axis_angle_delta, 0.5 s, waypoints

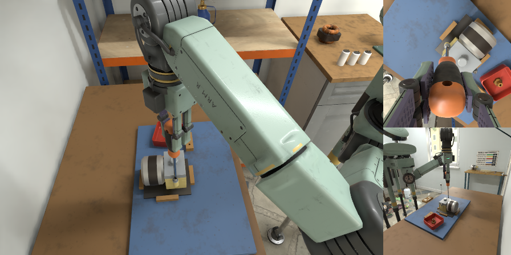R 668 -99 251, 0 0 -100, 55 -83 0, 31. Camera 710 239 632, -16 -67 -73, -97 23 0

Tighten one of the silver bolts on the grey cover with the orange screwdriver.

position: -0.1 0.5 -0.2; rotation: 0.00 0.01 -1.00 56.1; gripper: 2.0
